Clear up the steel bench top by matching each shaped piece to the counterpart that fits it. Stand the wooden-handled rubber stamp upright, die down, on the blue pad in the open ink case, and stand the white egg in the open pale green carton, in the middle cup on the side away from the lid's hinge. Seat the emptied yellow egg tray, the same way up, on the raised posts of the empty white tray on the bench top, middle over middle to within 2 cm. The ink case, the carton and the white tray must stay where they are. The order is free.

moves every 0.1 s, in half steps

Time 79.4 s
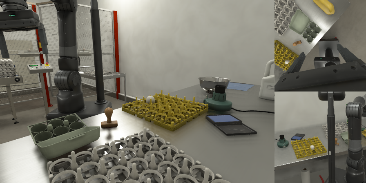C514 R410503381512599490402510486110e404436486

R500500500500500500460
R511502506500498500460
R530506516500496500460
R552512529499488499500
R570516537497476497460
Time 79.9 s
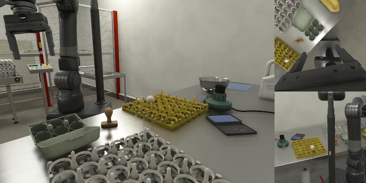C514 R417505385513599490403511480093e405436489

R571516538496468496464
R563514535496464496500
R556512530498462494500
R554512527498462494500
R552510526496462496500
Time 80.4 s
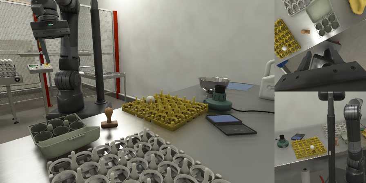C514 R433509393519598492415513450062e405437495

R552510529496460496500
R552512529498460494500
R551512527498462494500
R554512527498462494500
R554514527496462496500
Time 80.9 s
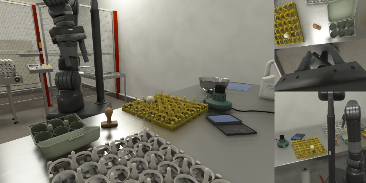C514 R446512400525597497438514423062e404437496

R555514529496462496500
R554514530498462494500
R554514530498462494500
R554516527498462494500
R555518529498462494500
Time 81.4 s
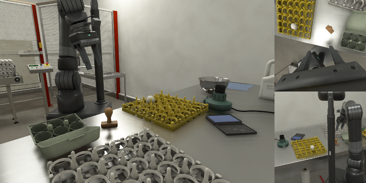C514 R460516407529596504467513406062e403437494

R555518529498462494500
R556518530496462496500
R556518530496462496500
R556520530498462494500
R556522530496462493500
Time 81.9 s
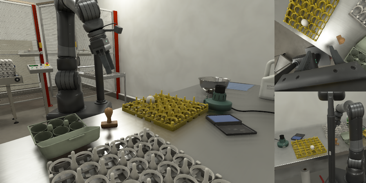C514 R475521415530595511501511401062e402436488

R559524530496462493500
R559524530496462493500
R559524530498462494500
R558524532496462496500
R559526533496462496500
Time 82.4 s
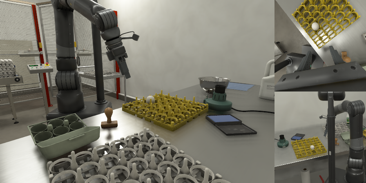C514 R490527423530594518535507406062e404436478

R560528532496462493500
R560532532496462493500
R560532532496462493500
R565536533496464496500
R569540535496470496500
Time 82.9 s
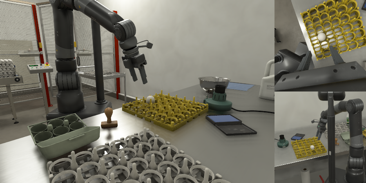C514 R506536431527593524563502423062e410437463

R562536533497480497500
R544526525500490497500
R526516514
R515508508499500499500
R508504503
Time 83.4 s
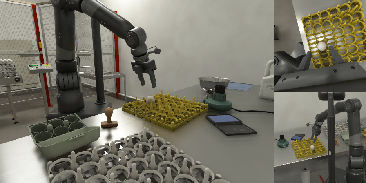C514 R514541436527593525568500427062e416440453

hold
hold
hold
R503520500
R504542502
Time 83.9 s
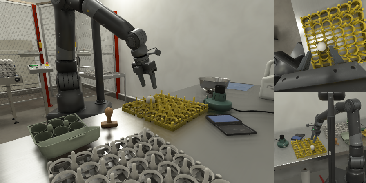C514 R515544436527593525568500427062e417440453

R507564505
R508568506
R508558506
R504538504
R503520503
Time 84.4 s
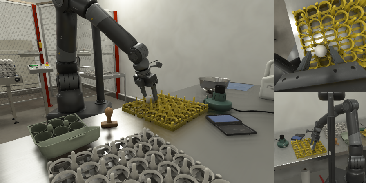C514 R517558437527593525568500427062e423444445

R501512501
hold
R500502500
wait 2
R500498500500502500477
hold
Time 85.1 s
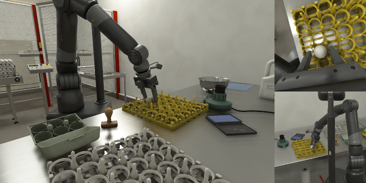C514 R517559437527593525568500427062e423445444

hold
hold
hold
hold
hold
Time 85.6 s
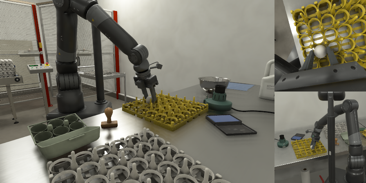C514 R517559438527593525568500426043e423445444

hold
R500500500500500500495
hold
R500498500
R500486500
R500468500
R500444500
R500426500
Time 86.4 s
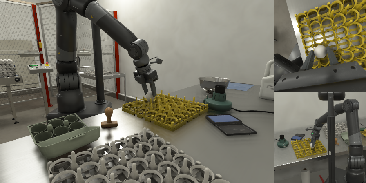C514 R517553437527593524568500426043e421443447

R497420497
R495426494
R491448492
R488468492
R489484494
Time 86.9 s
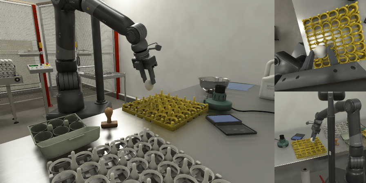C514 R515537436527593524568500426043e415439456

R492492494
hold
hold
hold
R484494488
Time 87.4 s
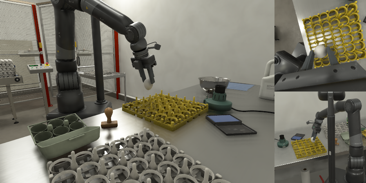C514 R514536435527593525568500427043e415439456

R468488473500504500500
R447486456501516499500
R435490448501528501500
R431492446500534500500
R438494451499536501500
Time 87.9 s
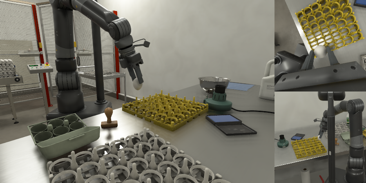C514 R500534424532593519552500415043e409437465

R439494453500538500500
R442496453501538501500
R442498453501538501500
R443498454499538501500
R440498454499538501500
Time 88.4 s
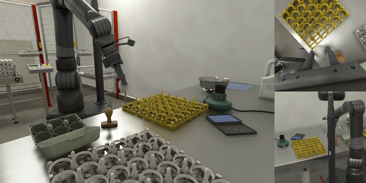C514 R486533413536593509524500403043e404436474

R440500454499538501500
R442500453500538500500
R442498453500538500500
R442500453500538500500
R442500453499538501500
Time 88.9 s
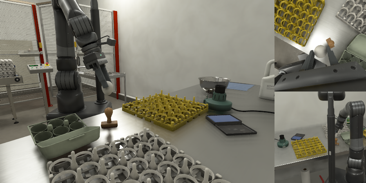C514 R471533401537593497491501400043e402436480

R440502454500538503500
R440502454500538503500
R442504453500538500500
R443504454500538500500
R443508454499538501500
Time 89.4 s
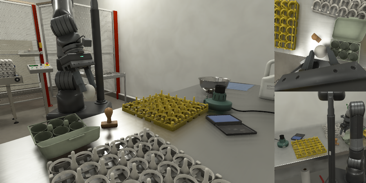C514 R456534389534593485458501409043e402436480

R443510454499538501500
R442512453500538500500
R439516453500538500500
R436524450499532501500
R438530451499522501500
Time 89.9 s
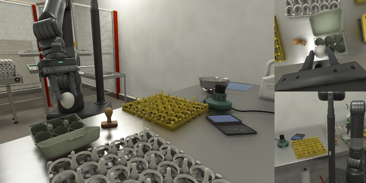C514 R439539375526593475430500429043e401436476

R453528462500512500500
R467522475
R484514488
R492508494
R497504497
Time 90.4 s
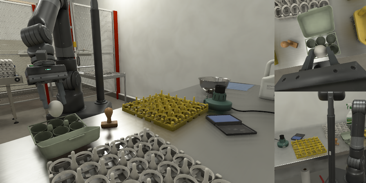C514 R433543370526593474428500431043e400436469

hold
hold
hold
R496516504500502500500
R490534506
R488546508500504500500
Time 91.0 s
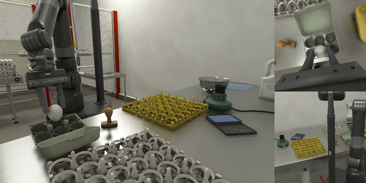C514 R432547371525593474427500432043e400436467

R493544507
R494540508500502503500
R495532507
R494526508
R493522507
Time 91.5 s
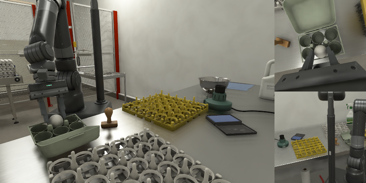C514 R430557373524593473426500433043e399437462

R494516505
R496510504
R499504501
hold
R500500500
hold
R500500500500500500517
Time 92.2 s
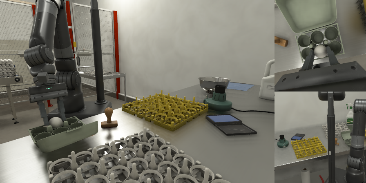C514 R430559373524593473426499433043e399437461

hold
hold
hold
hold
hold
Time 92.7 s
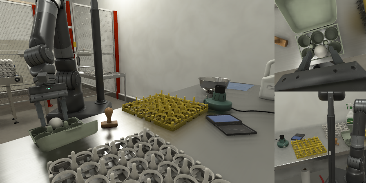C514 R430559373524593473426499433060e399437461

R499496501
R497480503
R495460507
R498436510499498499500
R505424514500492497500
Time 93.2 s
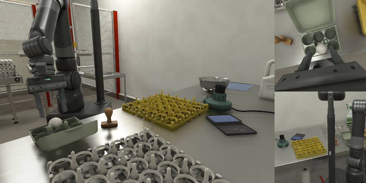C514 R429550375525593473427500432060e400436468

R526430520499480496500
R547450523498470494500
R565472525498464494500
R572486524498460494500
R574496523496460493500
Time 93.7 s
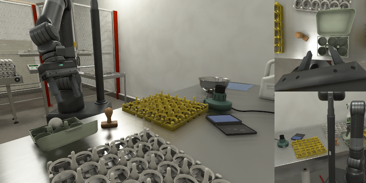C514 R443540381535591480449501414060e401436476

R574500523498460491500
R574502523498460491500
R575504521498460491500
R572504521496462493500
R572502521498464494500
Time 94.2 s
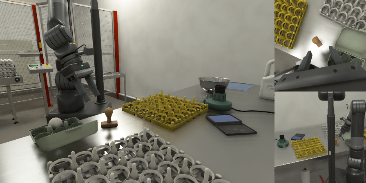C514 R462541386546588491481500402060e402436470

R558502518499474496500
R545502514499486496500
R528502507
R517500504
hold
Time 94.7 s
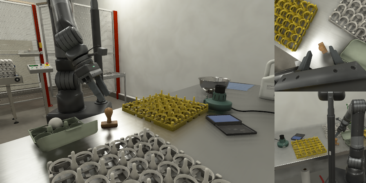C514 R471542389549587495490500400060e403436466

hold
R500500500
hold
R500504500500498500500
R503520497
R506542495
R512562495501500501500
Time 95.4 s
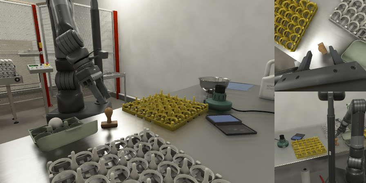C514 R471546388549587496491500400060e403437462

R514570495
R514558498e500512443
R510538499
R504520499
R503514500
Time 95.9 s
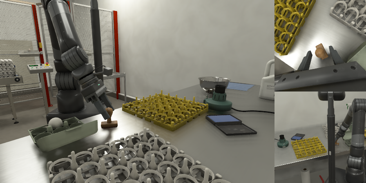C514 R474558388548588496491500400060e404439451

hold
hold
hold
R500500500500500500466
hold
hold
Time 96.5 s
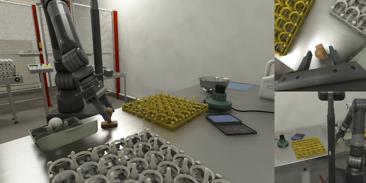C514 R474559387548588496491500400056e404440450

hold
hold
hold
hold
hold
R500490500
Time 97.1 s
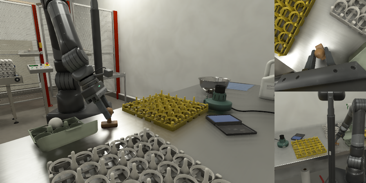C514 R474559387548588496491500400030e404440450

R500476500500500500495
R500452500
R500428500
R501412499
R504410499
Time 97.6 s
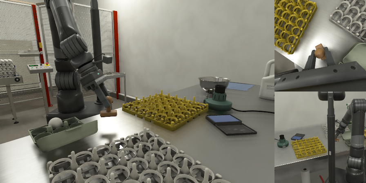C514 R474546388548588496491500400030e403437460

R510426499
R514450501
R517474501
R513488502
R508494500
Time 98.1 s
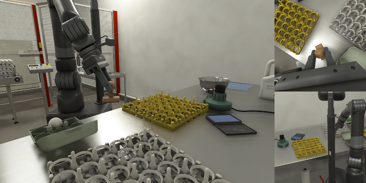C514 R477534388548588496491500400030e403436466

R503496500
hold
hold
R523496501
R549492504
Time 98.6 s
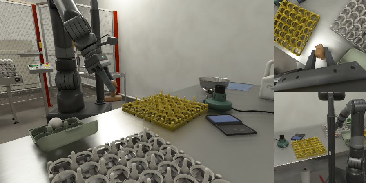C514 R481533388548588496491500400030e404436466

R582490505
R602490506
R617494508500502500500
R621496510
R620498508499502499500
